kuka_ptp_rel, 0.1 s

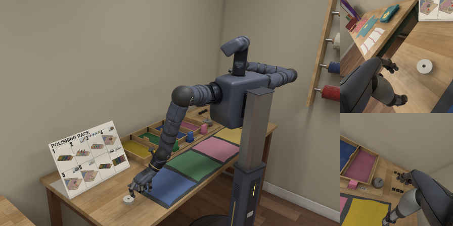R joints 99 88 -88 137 -110 74 -129, 421 -320 358, 0 0 -100, 100 0 0, 96, tips 15 -12 123, 21 106 124, 4 106 125, -13 107 122, -28 104 102. L joints 57 129 -137 115 -12 -34 152, 1 629 100, 0 -1 -100, -12 -99 1, 68, tips 15 -7 125, 24 -90 126, 6 -90 125, -10 -40 65, -21 -39 59. Torso joints 804. Base. Camera -1055 1229 1009, 76 -54 -38, -57 -82 4

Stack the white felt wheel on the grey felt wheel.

R: PTP_REL {A1 -0.18, A2 0.00, A3 -0.17, A4 0.03, A5 -0.29, A6 -0.20, A7 0.11}
L: PTP_REL {A1 -0.24, A2 -2.90, A3 1.33, A4 -1.10, A5 2.38, A6 -0.90, A7 -0.62}
L: GRIP(75.3)
SET_torso({t1 1.5})
